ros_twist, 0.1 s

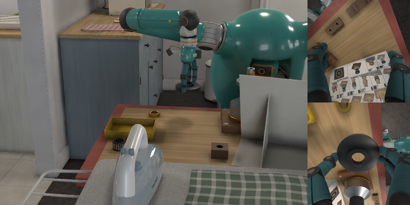R 308 -349 123, 0 0 -100, -93 36 0, 84, tips 0 -52 145, 12 48 146, -12 49 146. L 479 151 223, 0 0 -100, 75 67 0, 126, tips 0 75 145, 12 -74 147, -12 -74 147. Camera 1777 -532 610, -93 4 -35, 4 100 0

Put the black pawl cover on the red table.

right_twist: {linear: {x: -0.031, y: -0.042, z: -0.184}, angular: {x: 0.00, y: 0.00, z: 0.00}}
right_gripper: {position: 0.069}
right_thumb: {thumb_x: 0.000, thumb_y: 0.000, thumb_z: 0.000}
right_index: {index_x: 0.000, index_y: 0.000, index_z: 0.000}
right_middle: {middle_x: 0.000, middle_y: 0.000, middle_z: 0.000}
left_twist: {linear: {x: 0.000, y: 0.000, z: 0.000}, angular: {x: 0.00, y: 0.00, z: 0.00}}
left_gripper: {position: 0.126}
left_thumb: {thumb_x: 0.000, thumb_y: 0.000, thumb_z: 0.000}
left_index: {index_x: 0.000, index_y: 0.000, index_z: 0.000}
left_middle: {middle_x: 0.000, middle_y: 0.000, middle_z: 0.000}
